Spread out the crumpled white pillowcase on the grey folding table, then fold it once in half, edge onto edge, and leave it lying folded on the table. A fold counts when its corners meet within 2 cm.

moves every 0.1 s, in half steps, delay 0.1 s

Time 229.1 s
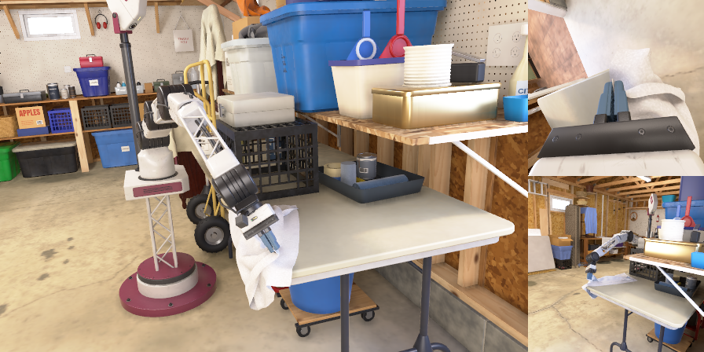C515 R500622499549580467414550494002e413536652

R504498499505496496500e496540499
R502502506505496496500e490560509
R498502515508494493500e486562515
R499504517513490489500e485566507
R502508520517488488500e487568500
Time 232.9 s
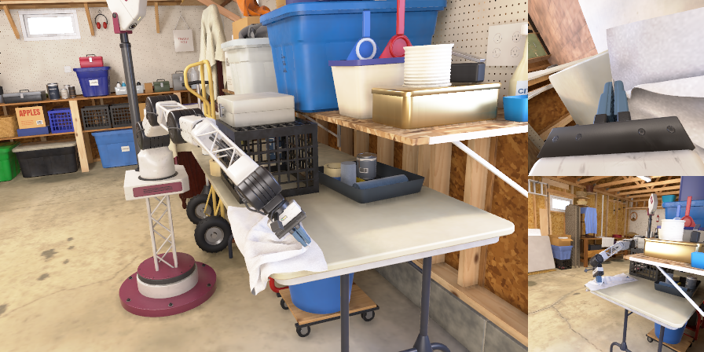C515 R522623509561577481421560491002e420560655

R498496461478506503500
R496500461480506502500e503508495
R497498465482506502500e503498495
R497498471485504500500e503494495
R500498485492502500500
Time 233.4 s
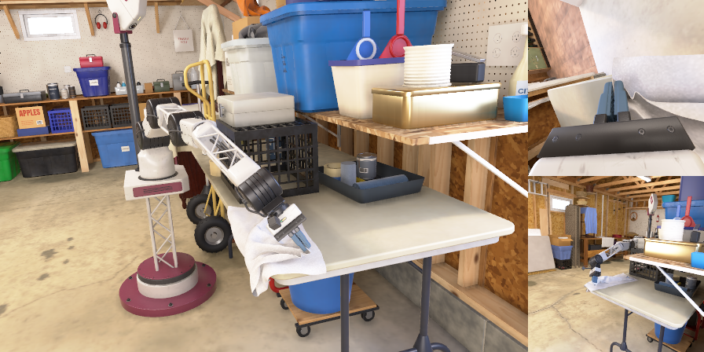C515 R521622499558574466419557485002e421561654

hold
R500500500
hold
hold
hold
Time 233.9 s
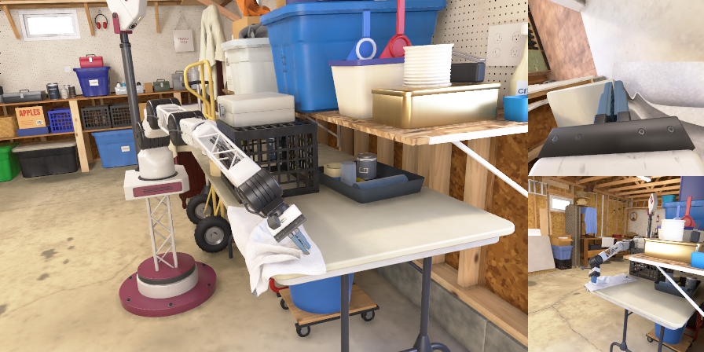C515 R521622499558573465419557485002e421561654

R491482492498504501500
R483462484496508499500
R475442481494512500500
R470440478494514502500
R464432473494514500500
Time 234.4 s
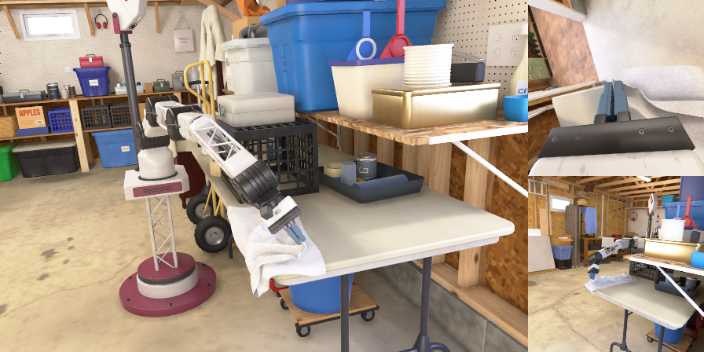C515 R516612495555572457418556489002e419554654

R462438472494516500500
R459442471492514502500
R457450469494512506500
R450460467494512506500
R450464467492512507500
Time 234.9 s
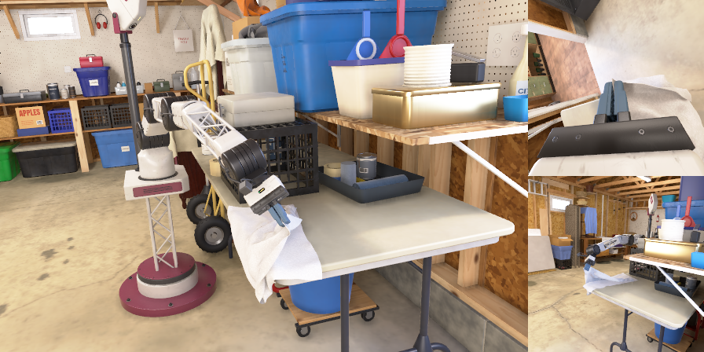C515 R504597487547571447415553497002e414545654

R455470470492510507500
R466476477493508504500
R479488486497506503500
hold
hold
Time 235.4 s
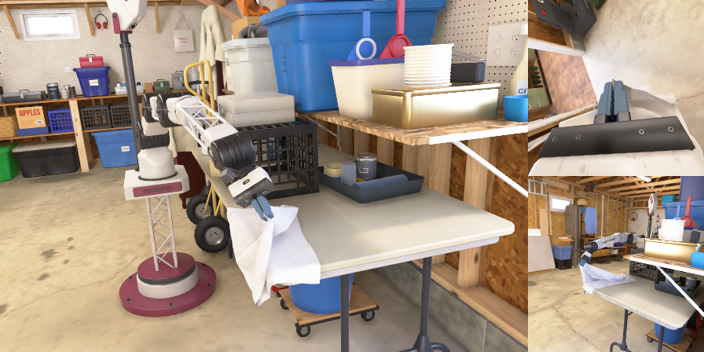C515 R496592482540570441413550499002e412543653

hold
hold
hold
hold
hold
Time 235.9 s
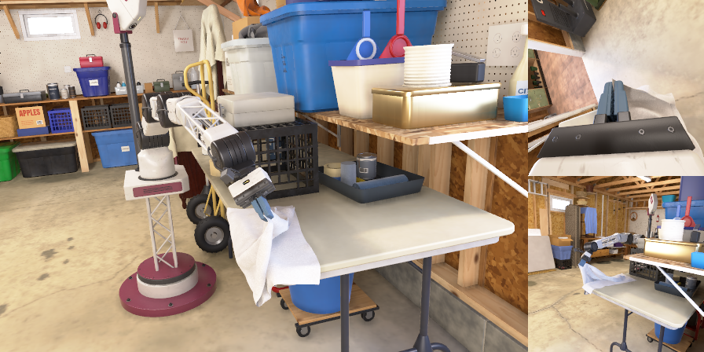C515 R496592482540570441413550500002e412543653

hold
hold
hold
hold
hold
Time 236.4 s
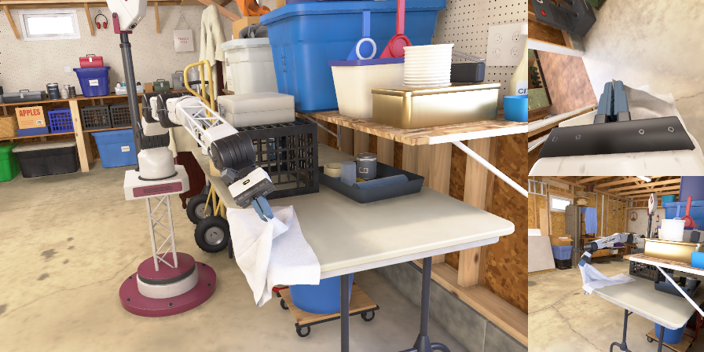C515 R496592482540570441413550500002e412543653

hold
hold
hold
R499522498499498498500
R499544496500496494500
R501562496500496492500
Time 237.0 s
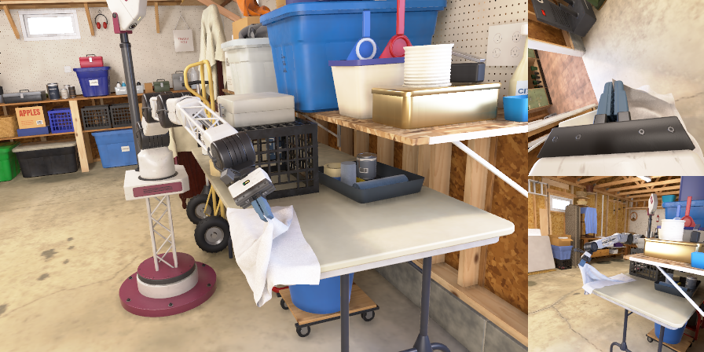C515 R496596481542569441414551499002e411545653

R508560498500496492500
R529554506501494491500
R552542511503490489500
R563532514503490489500
R563532514503492491500
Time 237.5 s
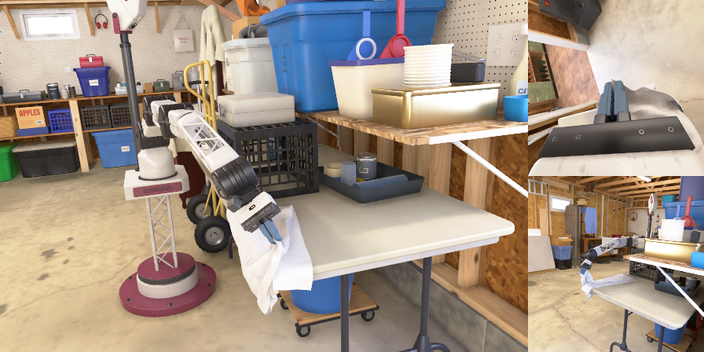C515 R504609482551566445419558494002e414557651

R559534513501494491500
R550534512500494494500
R543538510500496494500e520530496
R541540510500496494500e520522496
R537538510500496494500
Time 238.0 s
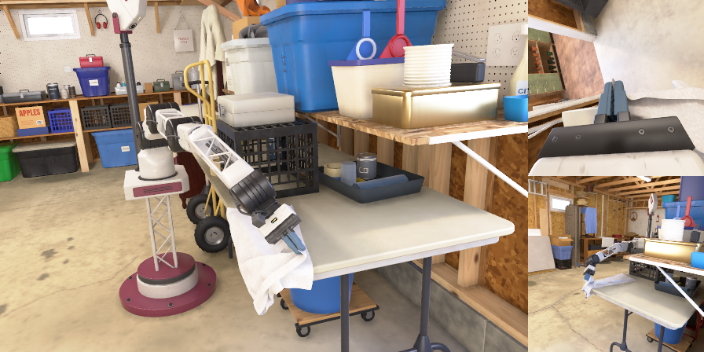C515 R518619485558563448423563491002e420568650

R530532508
R518516505501498497500
R507506502
hold
R500502500
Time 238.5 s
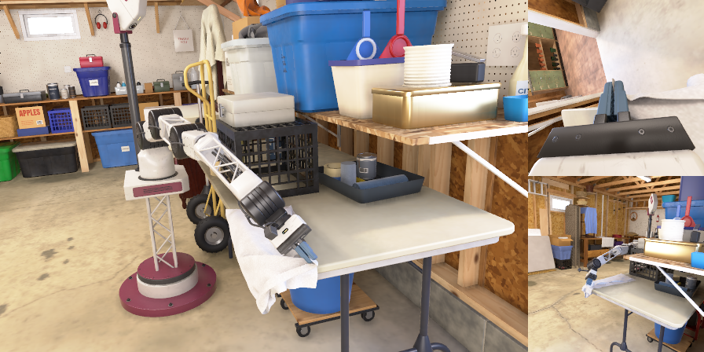C515 R523624487561562450425565490002e422573650

hold
hold
hold
hold
hold
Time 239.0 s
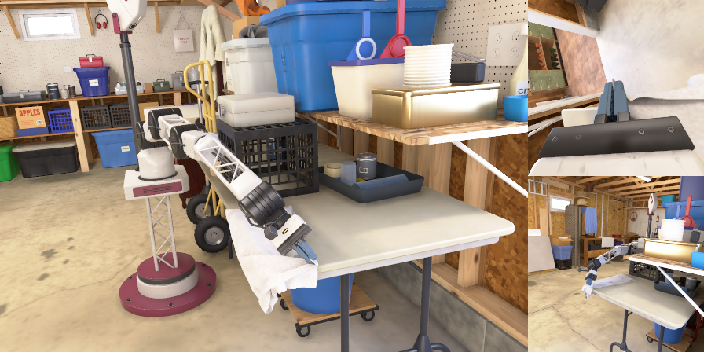C515 R523624487561562450425565490002e422573650

hold
hold
hold
hold
hold
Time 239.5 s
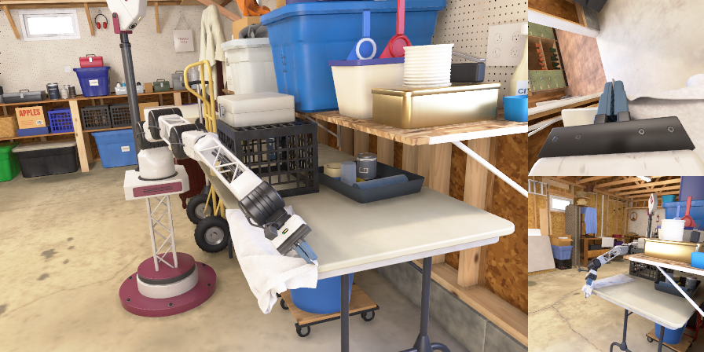C515 R523624487561562450425565490002e422573650

hold
hold
hold
hold
hold
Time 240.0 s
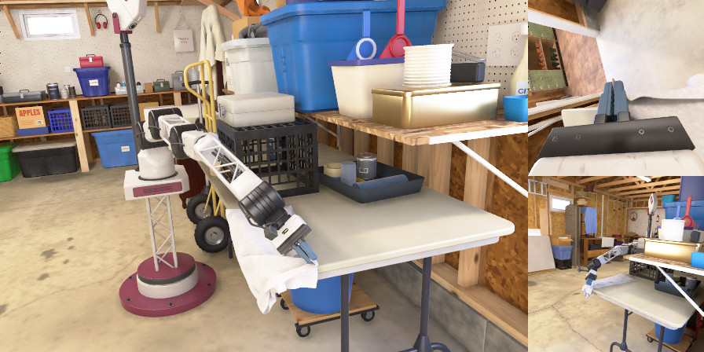C515 R523624487561562450425565490002e422573650

R499500498500500500526
hold
hold
R501500502
hold
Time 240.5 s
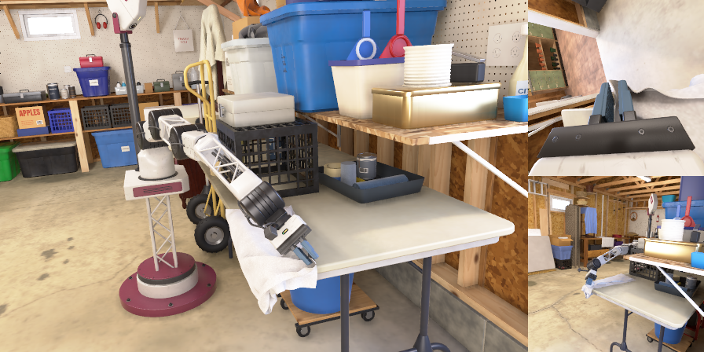C515 R523624487560562450425565490026e422573650

R500500500
hold
hold
hold
hold
R498496501
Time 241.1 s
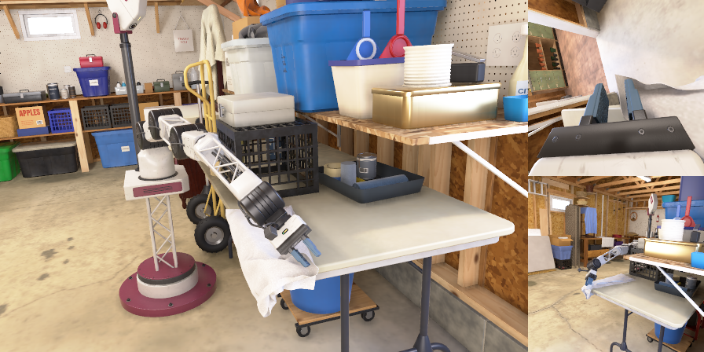C515 R523624487561562450425565490028e422573650

R494480506
R488462510
R479448519502500499500e485408513
R467454529508500500493e480394517
R463468537518498498500
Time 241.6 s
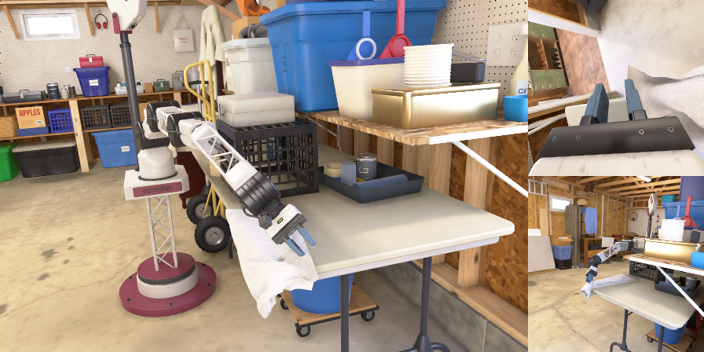C515 R518615491561563451425566492028e419556653

R464496540529496499487
R463512543534494500500
R459516544533494498494
R461520542533496498500
R464522539535496499497
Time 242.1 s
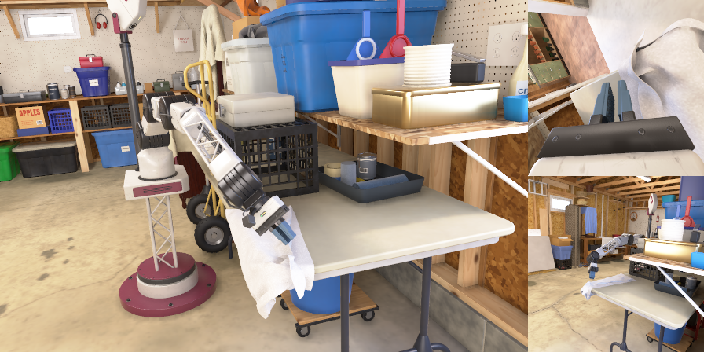C515 R508617502564572472427568507010e413544654

R467532535534494502500
R468540531533494504495
R474544525529494506500
R482542516525496505500
R490538509514498504500
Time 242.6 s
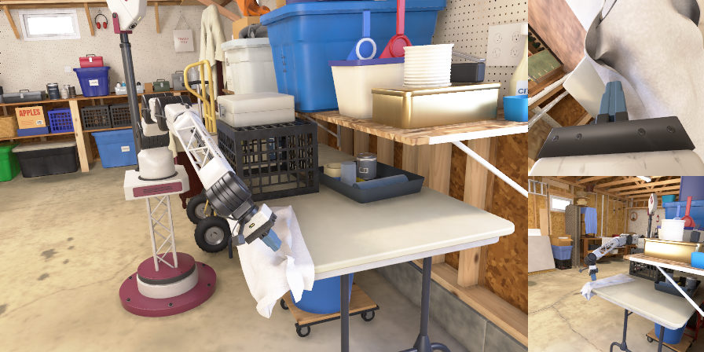C515 R501626510562578496424561522000e410547651

R497540505
R513526507
R529514512
R541510517
R545510517
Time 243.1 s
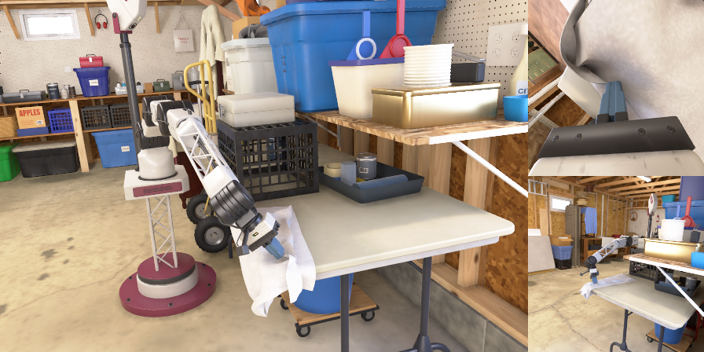C515 R506631512562579497424560523000e413550651

R548510519
R548510521
R550510520
R548508519
R539502519
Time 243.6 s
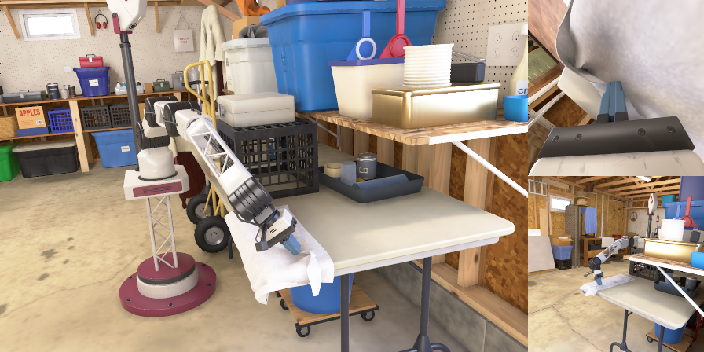C515 R518631517561579497424560523000e419552653

R527492521
R505468517502500499500
R486442515502500499510
R471434520503502501506
R467444529506506505509
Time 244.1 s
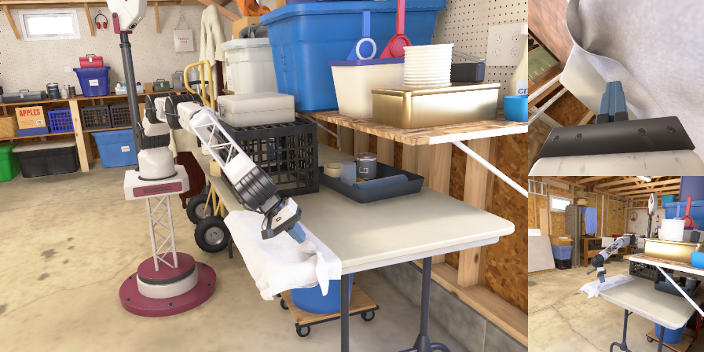C515 R518621522561579498424560524000e418541657

R461456537511512509500
R460464546516518512505
R456472554519522515500
R455472556520522517506
R453474557520522517500
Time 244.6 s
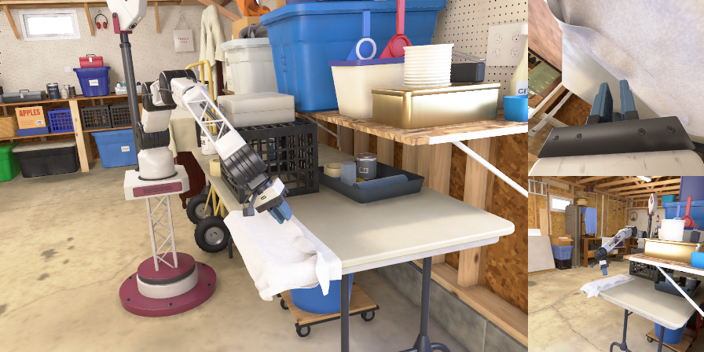C515 R507612535552585500424547545021e413518666

R455474556519522515507
R455476558519522515500
R457478557522522516506
R460480559522524516500
R462484558519524515507
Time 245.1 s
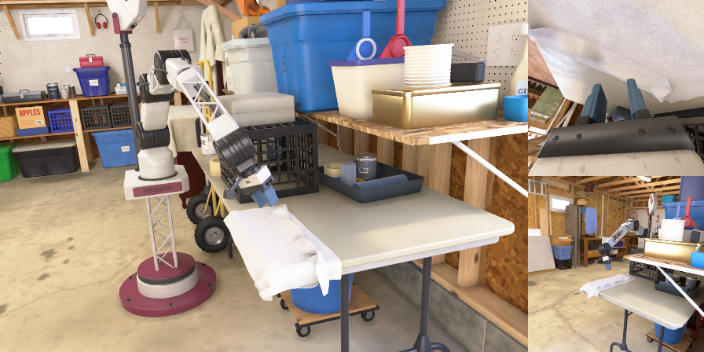C515 R495605550541591506431527568034e409500676

R465488563517522516500
R466494571517524514506
R467502582517526514500
R471510587514528512506
R476516589512528513500
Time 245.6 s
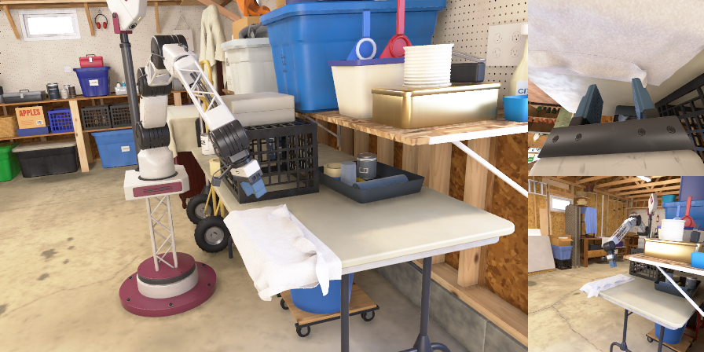C515 R486605571533594511448508585053e405486688

R479520588514526512503
R487518571511522509500
R490514554509516508500
R494508529
R499502509
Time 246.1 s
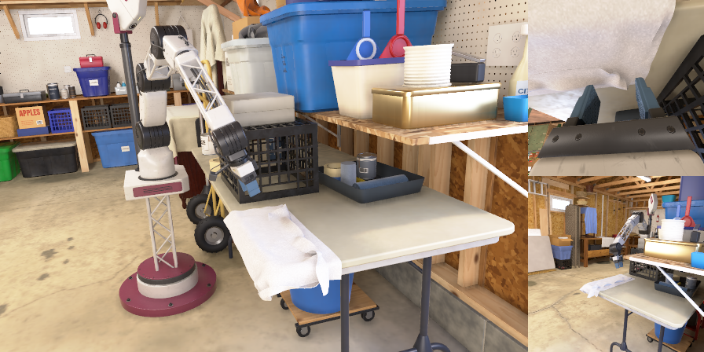C515 R482609587528595514463497593056e404478696

R500500500500500500500
R500500500
hold
Re503490495
Re505482490
hold
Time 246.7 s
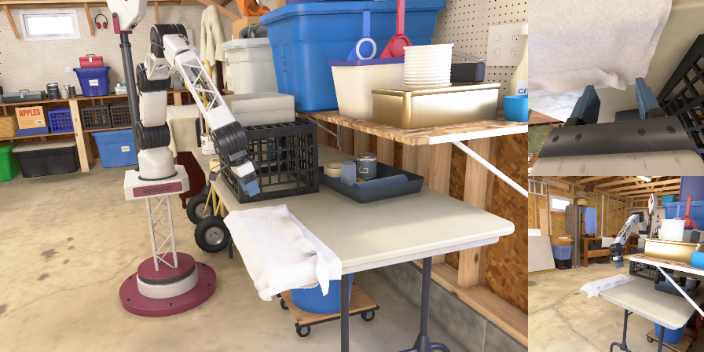C515 R482609587528595514463497593056e404476695

Re505484490
hold
R500500500e505486490
Re506484492
hold
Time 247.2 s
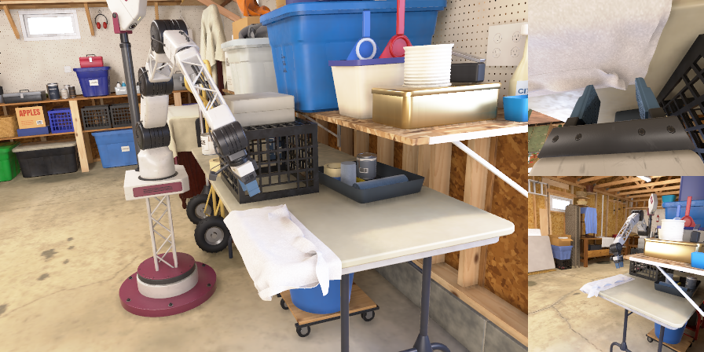C515 R483608587528595514463497593056e405473693

Re503492495
hold
hold
hold
hold
R503502501498494501500
